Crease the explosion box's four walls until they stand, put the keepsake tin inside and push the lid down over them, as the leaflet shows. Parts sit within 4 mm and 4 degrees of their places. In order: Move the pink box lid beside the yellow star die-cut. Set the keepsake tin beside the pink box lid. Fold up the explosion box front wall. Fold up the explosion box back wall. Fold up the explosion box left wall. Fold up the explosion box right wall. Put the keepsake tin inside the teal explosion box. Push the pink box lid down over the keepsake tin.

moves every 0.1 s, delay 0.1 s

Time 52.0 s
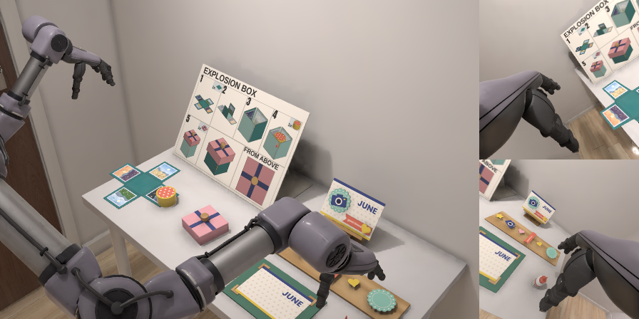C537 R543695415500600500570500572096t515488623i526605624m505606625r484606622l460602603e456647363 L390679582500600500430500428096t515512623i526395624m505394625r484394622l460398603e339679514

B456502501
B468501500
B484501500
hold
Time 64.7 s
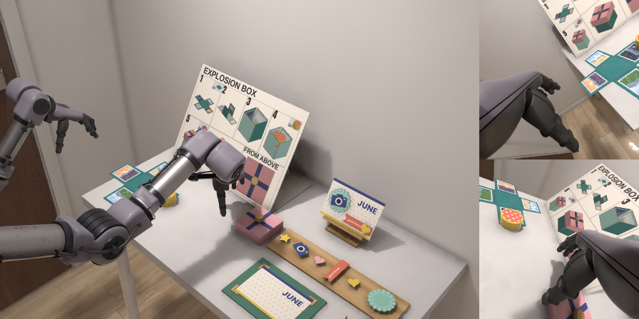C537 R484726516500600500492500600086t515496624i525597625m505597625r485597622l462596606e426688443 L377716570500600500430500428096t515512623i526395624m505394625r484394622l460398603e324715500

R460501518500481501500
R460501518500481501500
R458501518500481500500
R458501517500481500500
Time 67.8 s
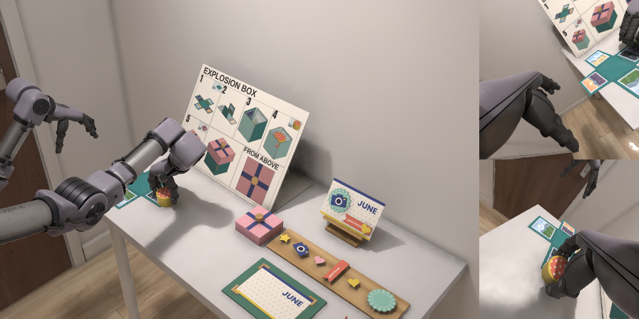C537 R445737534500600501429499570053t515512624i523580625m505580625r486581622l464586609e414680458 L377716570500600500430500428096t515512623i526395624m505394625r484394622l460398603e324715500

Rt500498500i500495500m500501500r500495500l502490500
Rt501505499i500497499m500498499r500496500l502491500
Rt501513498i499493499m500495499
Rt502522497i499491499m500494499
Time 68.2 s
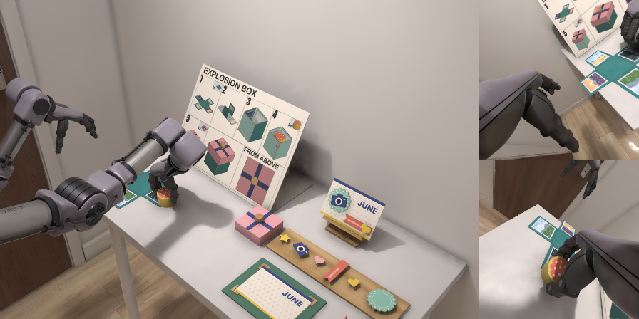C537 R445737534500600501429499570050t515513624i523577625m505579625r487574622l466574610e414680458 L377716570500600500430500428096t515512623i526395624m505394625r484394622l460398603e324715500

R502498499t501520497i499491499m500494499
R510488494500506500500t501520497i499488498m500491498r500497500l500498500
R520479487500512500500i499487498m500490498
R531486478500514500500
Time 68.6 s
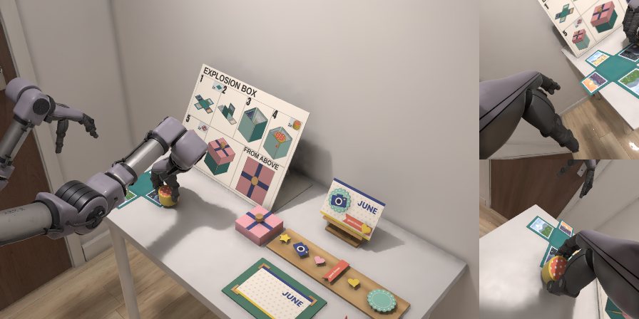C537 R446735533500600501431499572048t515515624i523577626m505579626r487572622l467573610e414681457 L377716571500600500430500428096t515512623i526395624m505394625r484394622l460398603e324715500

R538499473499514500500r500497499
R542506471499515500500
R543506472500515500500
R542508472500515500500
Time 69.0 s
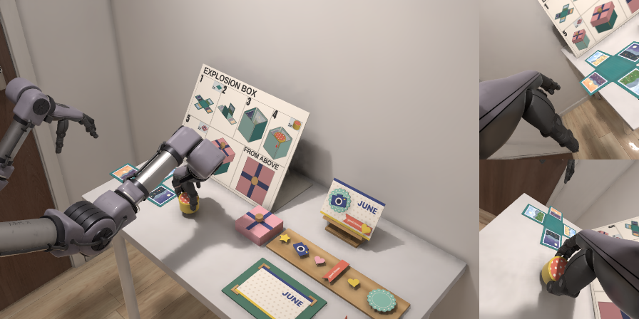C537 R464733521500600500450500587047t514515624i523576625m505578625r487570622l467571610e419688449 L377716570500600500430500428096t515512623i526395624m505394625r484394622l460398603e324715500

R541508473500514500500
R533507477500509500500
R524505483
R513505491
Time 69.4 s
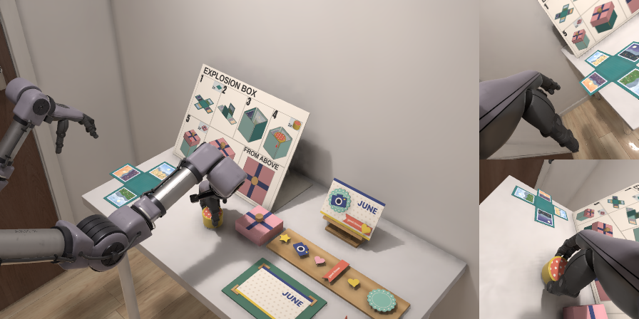C537 R479736511499600500465500594047t514515624i523576625m505578625r487570622l467571610e427691440 L377716570500600500430500428096t515512623i526395624m505394625r484394622l460398603e324715500

R504506497
hold
hold
Rt502521496
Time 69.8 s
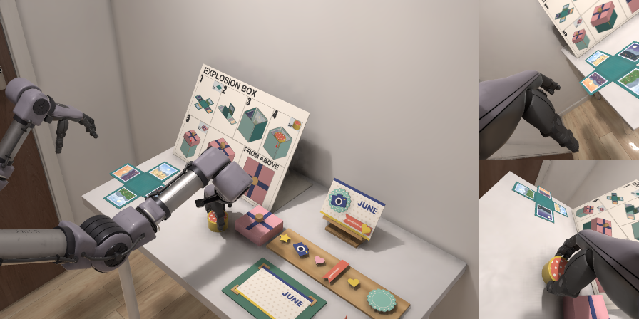C537 R481737509500600500465500594047t515515624i523576625m505578625r487570622l467571610e429690439 L377716570500600500431500428096t515512623i526395624m505394625r484394622l460398603e324715500

hold
Rt502516498i499491499m500493499r500499500
R500501500t501505500i500497500m500498500
Rt500499500i500501500m500501500r500501500
Rl500501500
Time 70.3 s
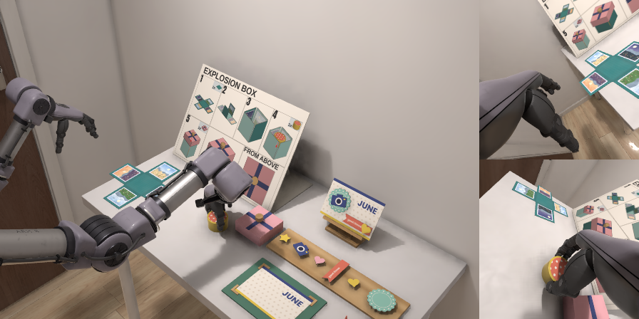C537 R481737509500600500465500594049t515514625i523577626m505579626r487570622l467571610e429690439 L377716570500600500430500428096t515512623i526395624m505394625r484394622l460398603e324715500

R500500500t499500500i500501500m500501500r500501500l500502500
Rt500499500i500501500m500501500r500501500
Rt500497500i500503500m500503500r500503500l499504500
Rt500494500i501507500m500506500r499509500l498508500
Rt500492500i501510500m500509500r499513500l497514500
Rt500491500i501511500m500510500r499515500l497512499
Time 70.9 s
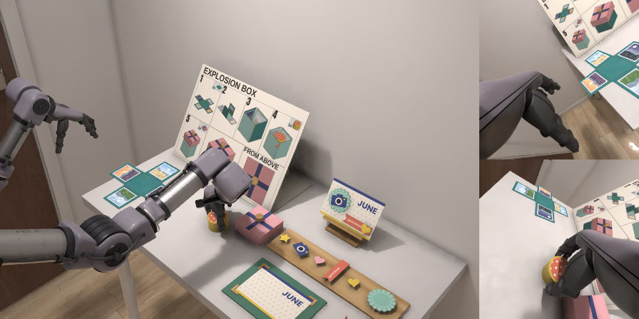C537 R481737509500600500465500594057t515510625i524581626m505583626r487575622l466576610e429690439 L377716570500600500430500428096t515512623i526395624m505394625r484394622l460398603e324715500

Rt500493500i501509500m500508500r499514500l498508499
Rl499505498
hold
hold
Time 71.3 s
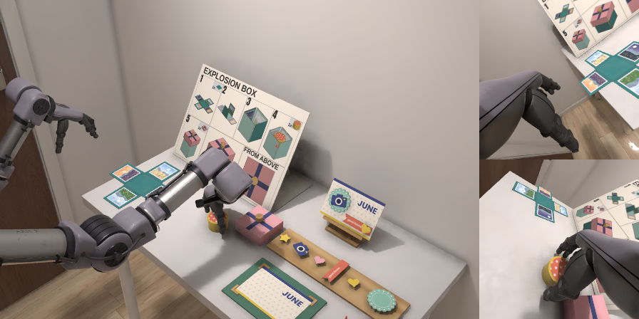C537 R481737509500600500465500594076t515501625i525592626m505593626r485591622l463588610e429690439 L377716570500600500430500428096t515512623i526395624m505394625r484394622l460398603e324715500

hold
R500498500
R500494500
R500486500
R499480500
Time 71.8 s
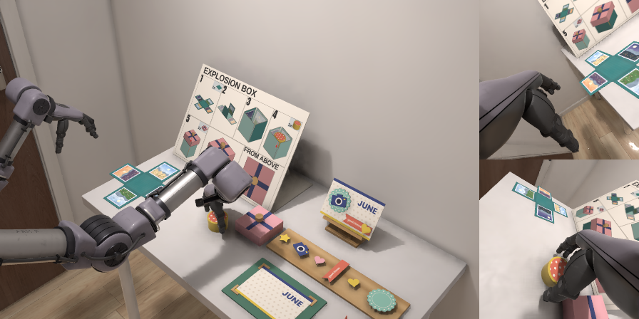C537 R481737509500600500465500594078t514500625i525593626m505594626r485594622l463589609e429690439 L377716570500600500430500428096t515512623i526395624m505394625r484394622l460398603e324715500

R499484500
hold
hold
hold
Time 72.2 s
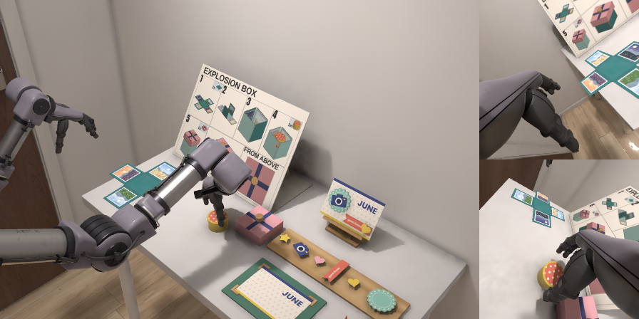C537 R481730509500600500465500594078t514500625i525593626m505594626r485594622l463589609e429690439 L377716570500600500430500428096t515512623i526395624m505394625r484394622l460398603e324715500

Lt505497501i500497499m500499500
Lt534476501i501487494m500492499r500497499
Lt557446489i502478488m500478495r499488496l499496497
Lt553420469i504466475m500465486r498475488l498492495
Lt515412454i503475480m500468484r497472484l497485488
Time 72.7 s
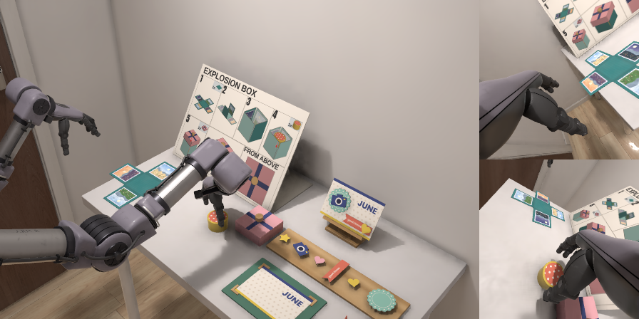C537 R481731509500600500465500594078t514500625i525593626m505594626r485594622l463589609e429689439 L377716570500600500431500428092t549490624i527383619m505384624r483389620l460397603e324715500

Lt485434461i502487488m500480487r498481487l496483485
Li500497496m500490491r499490491l497489489
Lt488491496i500500499m500497496
Lt495503506i499505505m500524515r501508506l500500499
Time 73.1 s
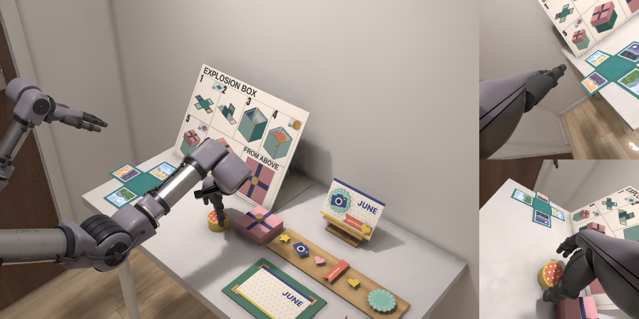C537 R481731509500600500465500594078t514500625i525593626m505594626r485594622l463589609e429689439 L377716570500600500431500428030t563400576i530359600m505351607r481362604l457382590e324715500

Lt492511514i498513511m500580515r505549519l505522513
Lt484516516i498518514m500605476r508593497l513563508
Lt477516512i498520512m500578441r507589451l516579474
Lt483512507i498515507r503549441l511555451
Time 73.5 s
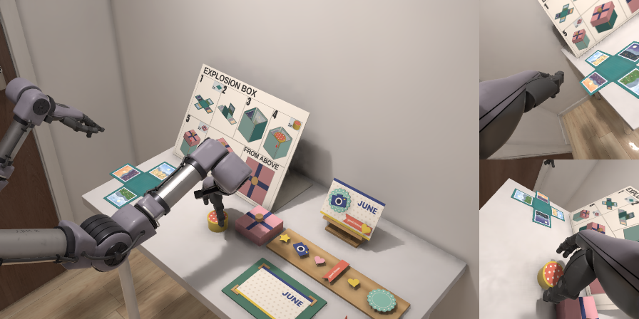C537 R481731509500600500465500594078t514500625i525593626m505594626r485594622l463589609e429689439 L377716570500600500431500428000t552409588i528375614m505430619r486413621l463409605e324715500

Lt490505500i499507502r500511462l503519459
Lt497504502i500501499m500500494
Lt498503502i500497498m500500498r500500495l500500495
Rt505503501i500503499 Lt499502501i500497498r500499496l500499497
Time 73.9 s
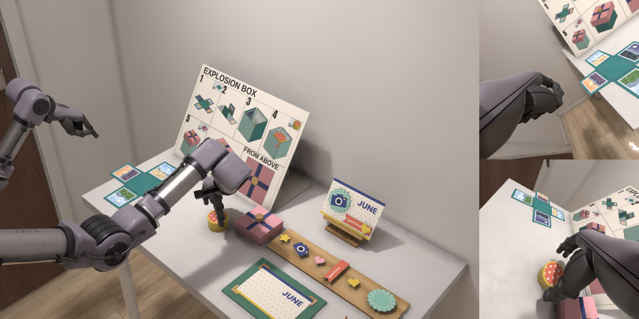C537 R481731509500600500465500594078t514500625i525593626m505594626r485594622l463589609e429689439 L377716570500600500431500428000t534420594i526393624m505460565r489464563l473465558e324715500

Rt532521500i502516495m500510500r500504500l499504499 Li500496498
Rt554547487i503531488m500531496r498516498l499506498
Rt551571468i504538479m500543488r497528492l496520489 Li500496497
Rt517578454i503530479m500545478r496538483l495523485
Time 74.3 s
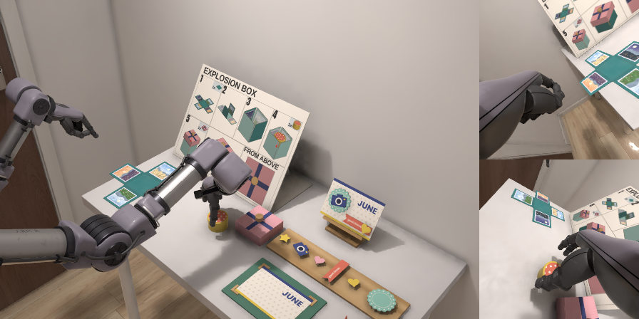C537 R481731509500600500465500594074t547519624i526610621m505606626r485599622l462592608e429689439 L377716570500600500430500428000t533422595i526394624m505460564r489463559l473464555e324715500

Rt487561461i502518485m500525485r497533480l495522483
Ri501509491m500512491l496516485
Rt487510496i500503498m500501499
Rt495498505i499493507m500476515r501493506l499504495
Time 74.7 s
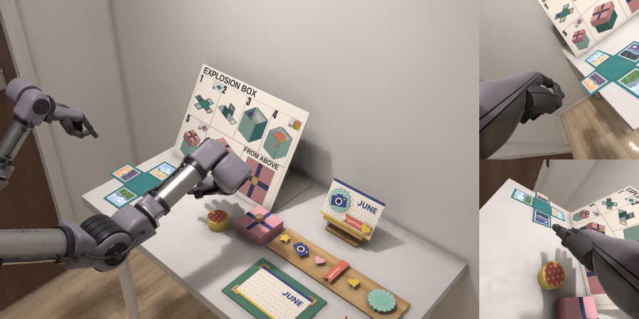C537 R481731509500600500465500594030t562600576i530641599m505649607r480641602l457616593e429689439 L377716570500600500430500428000t533422595i526394624m505460564r489463559l473464555e324715500

Rt494489512i498483515m500419514r505451521l504480512
Rt487483515i497476518m500396473r509406500l513437509
Rt479482513i498480513m500422445r507408453l516420475
Rt484485510r504446442l511443452
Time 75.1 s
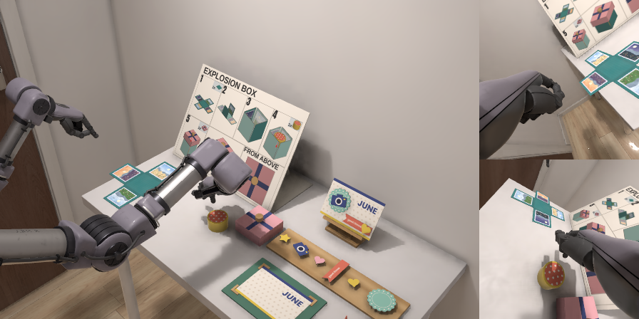C537 R481731509500600500465500594000t552593587i528626613m505569619r485590620l462593604e429689439 L377716570500600500430500428000t533422595i526394624m505460564r489463559l473464555e324715500

Rt490493503i499491504m500496479r500488462l503480458
Rt496496502m500500493l500499482
Rt497498501m500501494r500501494
R490503505502498501500t498499500r500501495l500501498 L502502500500504499500
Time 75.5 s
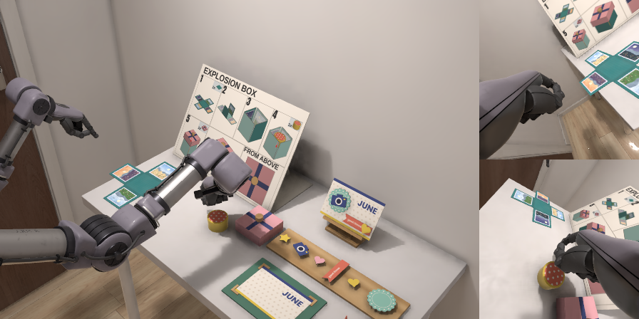C537 R481730509500600500465500594000t535579595i527611621m505539569r489536563l473536557e429689439 L377716570500600500431500428000t533422595i526394624m505460564r489463559l473464555e324715500

R472510515507495503500t499500500 L505506501500511498500
R457516522510493505500t499500499l500500499 L507510502501516497500
R452518524511492505500t500500499 L508510503501517496500
R454516524511492505500 L509510502500518496500
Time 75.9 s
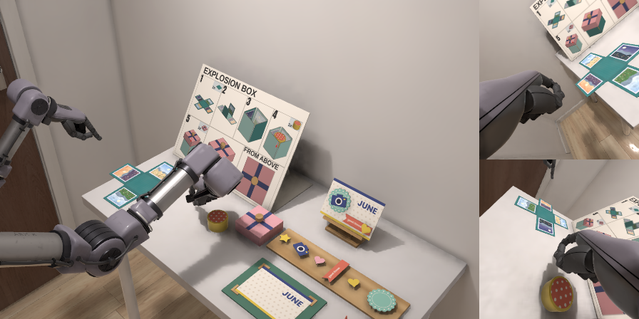C537 R470734515496600508459491591000t533578595i526610621m505540564r489537558l473537555e424694439 L379718571502600500421502438000t533422595i526394624m505460564r489463559l473464555e320716502

R453516524511492505500 L509510503500518496500
R458513521509494504500 L508511503501518495500
R468511515504497503500 L509511503501518495500
R480507510 L509511503500518495500
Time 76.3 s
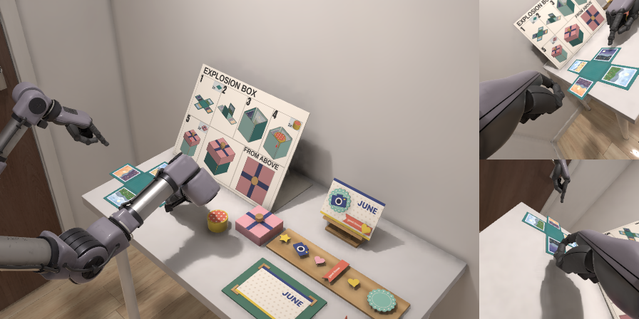C537 R451740525488597522451475583000t533578594i526610621m505540564r489537558l473536554e414700441 L383723572508600500408507460000t533422595i526394624m505460564r489463559l473464555e315715507

R491503505 L509510503500518496500
L508510503500517496500
L508510502500517496500
L508509503501517496500
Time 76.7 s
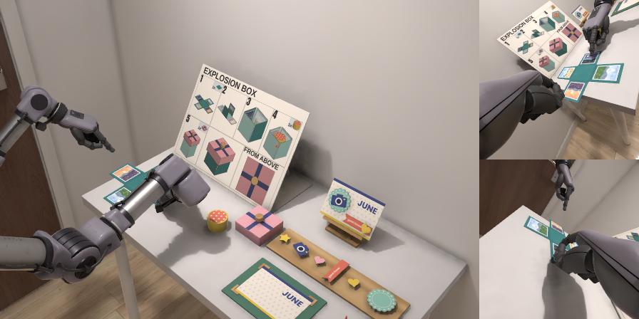C537 R446742527486597522451474583000t533578594i526610621m505540564r489537558l473536554e410701442 L387727573513599497402513486000t533422595i526394624m505460564r489463559l473464555e313712512

L508510503501518496500
L508511503500518496500
L508511503500518496500
L508511503501517496500
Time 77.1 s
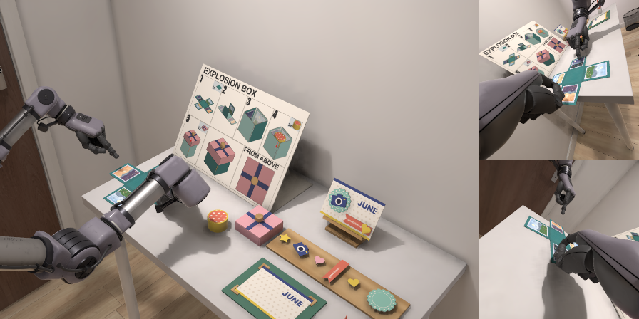C537 R446742527486597522451474583000t533578594i526610621m505540564r489537558l473536554e410701442 L390732574518598494402518512000t533422595i526394624m505460564r489463559l473464555e315708518

L508511503501517496500
L509511503500518496500
L509510504500518496500
L511512504501514497500
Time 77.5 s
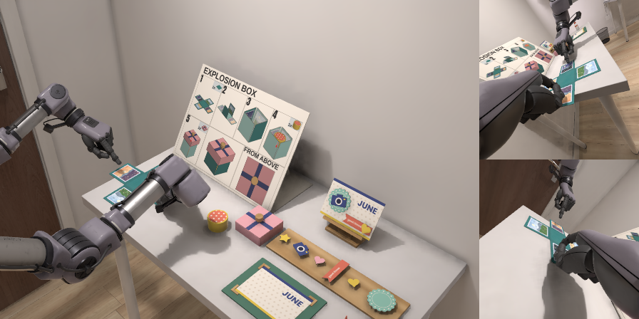C537 R446742527486597522451474583000t533578594i526610621m505540564r489537558l473536554e410701442 L394736575521597490410524536000t533422595i526394624m505460564r489463559l473464555e322701524

L514515504
R500501499 L513514502
L507508501
L501502501
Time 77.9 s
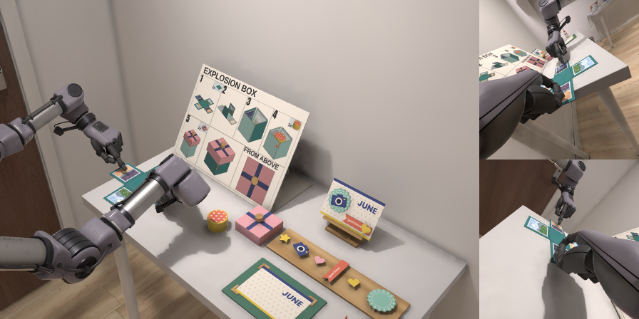C537 R446742527486597522451474583000t533578594i526610621m505540564r489537558l473536554e410701442 L399741576523597487416526547000t533422595i526394624m505460564r489463559l473464555e331692528

L499500500500500500500
hold
L500500500
R500503500 L500503500
